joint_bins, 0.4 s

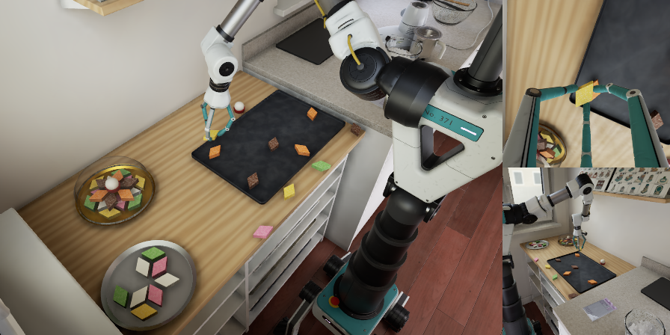R joints 40 128 -90 111 -79 34 75, 143 -649 83, 10 -14 -98, 9 99 -14, 35, tips 0 -26 199, 19 10 199, -20 13 200. Torso joints 441. Base. Camera 699 83 915, -48 -47 -74, -70 71 0

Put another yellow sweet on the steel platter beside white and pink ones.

118 105 168 144 88 147 137 29 128 128 128 128 128 128 128 128 128 129 128 128 128
